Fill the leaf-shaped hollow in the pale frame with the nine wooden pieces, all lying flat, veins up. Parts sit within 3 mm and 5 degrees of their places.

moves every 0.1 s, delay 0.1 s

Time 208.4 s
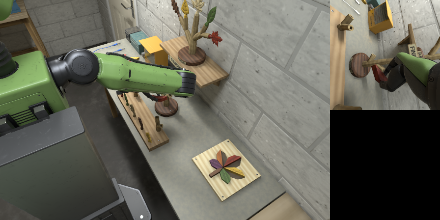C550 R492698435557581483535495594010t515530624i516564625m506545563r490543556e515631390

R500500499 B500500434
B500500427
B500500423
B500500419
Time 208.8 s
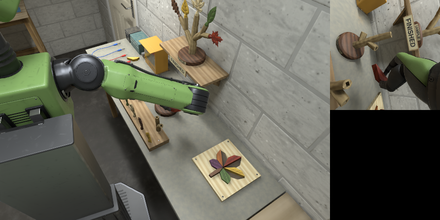C550 R509698417552581473552495585009t516531624i516565625m506545563r490543556e524631369

R500500499500501499500 B500500417
B500500415
B500500416
B500500418
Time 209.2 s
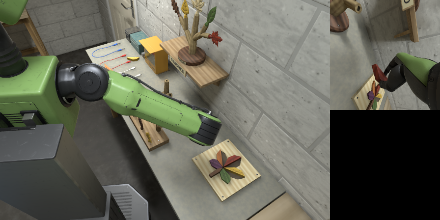C550 R526698391544581460572495569009t516531624i516565625m506545563r490543556e528632341

B500500422
B500500426
Rt500508498i501489497 B500500433
R499499501 B500500440
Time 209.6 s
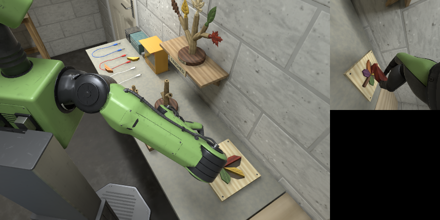C550 R535698364534581452585495552009t516531624i516564625m506545563r490543556e526632314

B500500448
B500500456
B500500466
R500500502 B500500476
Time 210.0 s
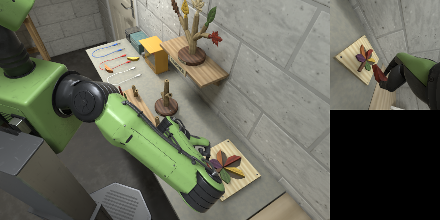C550 R538698346527581447592495539009t516530624i515564625m506545563r490543556e521632297

B500500487
R499500502500499500500
R499500501
hold
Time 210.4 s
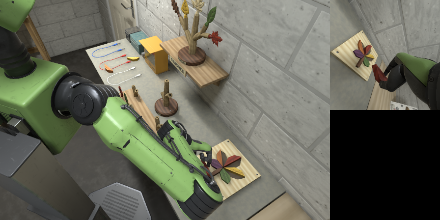C550 R538698342525581447593495536009t516530624i515564625m506545563r490543556e519632291

hold
hold
R503503501500498500500
R506506503500497501500
R510509504499495501500
